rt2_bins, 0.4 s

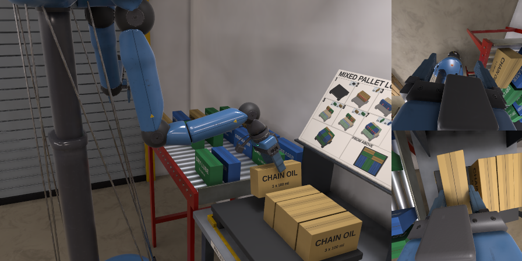R 523 -378 158, 43 -23 -87, -11 -97 20, 55. L 252 658 184, 0 0 -100, 94 -34 0, 94. Base. Camera -244 -1205 687, 44 83 -34, 88 -47 1

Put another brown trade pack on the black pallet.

0 127 113 102 127 129 127 134 128 128 128 128 128 128 0 128 128 128
